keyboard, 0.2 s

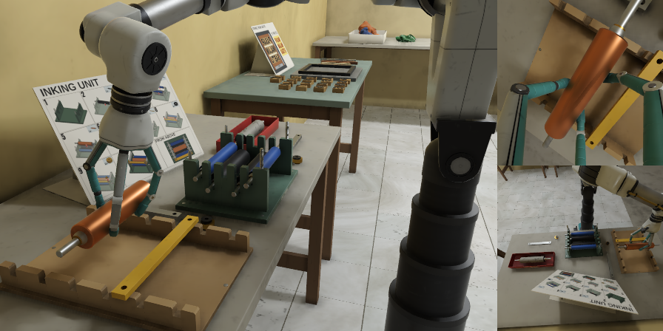R -232 353 660, -25 97 8, 91 26 -31, 59, tips 0 -24 202, 36 22 199, -36 22 199. Camera 457, 0 37 93, 100 0 0

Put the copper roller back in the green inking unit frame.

> d3 r8 w2 x14
